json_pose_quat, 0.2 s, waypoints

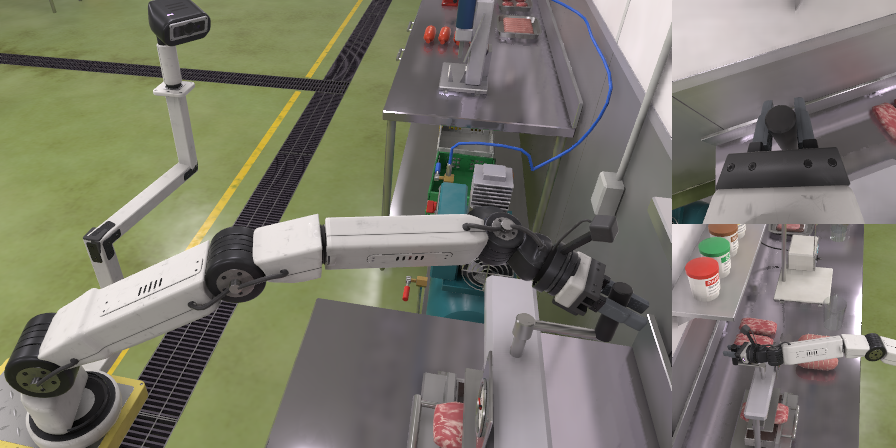R 882 142 1274, 93 -26 -26, -27 -96 0, 23. Camera 620 -407 1772, -17 78 -60, 98 22 0
{"arm": {"position": [0.882, 0.142, 1.274], "rotation": [0.082, 0.786, -0.107, 0.603], "gripper": 0.023}}

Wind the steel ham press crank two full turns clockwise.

{"arm": {"position": [0.879, 0.116, 1.274], "rotation": [0.080, 0.787, -0.104, 0.603], "gripper": 0.000}}
